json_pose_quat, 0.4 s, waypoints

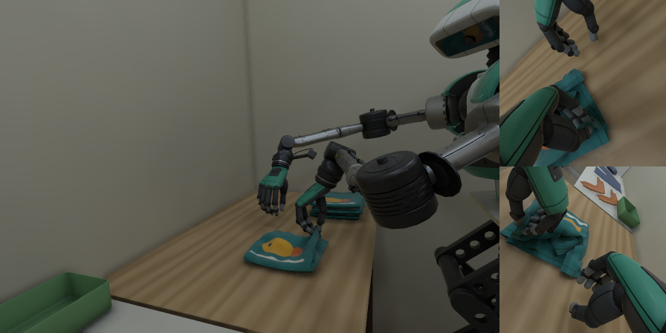R 600 -42 870, 0 -1 -100, 16 99 -1, 31, tips 15 24 124, 21 70 125, 4 70 125, -13 70 122, -27 72 109. L 463 42 850, -17 1 -99, -98 3 17, 1, tips 15 -40 123, 21 -56 125, 4 -57 124, -13 -53 122, -28 -55 109. Base. Camera 287 871 1160, 40 -90 -15, -92 -40 -6
{"right": {"position": [0.600, -0.042, 0.870], "rotation": [0.000, -0.079, -0.997, 0.003], "gripper": 0.031, "thumb": [0.015, 0.024, 0.124], "index": [0.021, 0.070, 0.125], "middle": [0.004, 0.070, 0.125], "ring": [-0.013, 0.070, 0.122], "little": [-0.027, 0.072, 0.109]}, "left": {"position": [0.463, 0.042, 0.850], "rotation": [0.057, 0.694, -0.714, -0.065], "gripper": 0.001, "thumb": [0.015, -0.040, 0.123], "index": [0.021, -0.056, 0.125], "middle": [0.004, -0.057, 0.124], "ring": [-0.013, -0.053, 0.122], "little": [-0.028, -0.055, 0.109]}, "base": [0.000, 0.000, 0.000]}

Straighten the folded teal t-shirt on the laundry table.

{"right": {"position": [0.582, -0.023, 0.876], "rotation": [-0.008, -0.185, -0.982, -0.033], "index": [0.021, 0.069, 0.125], "middle": [0.004, 0.069, 0.125]}, "left": {"position": [0.463, 0.089, 0.918], "rotation": [0.063, 0.717, -0.691, -0.066], "gripper": 0.000, "thumb": [0.017, -0.057, 0.116], "index": [0.020, -0.046, 0.121], "middle": [0.004, -0.054, 0.123], "little": [-0.028, -0.054, 0.109]}}
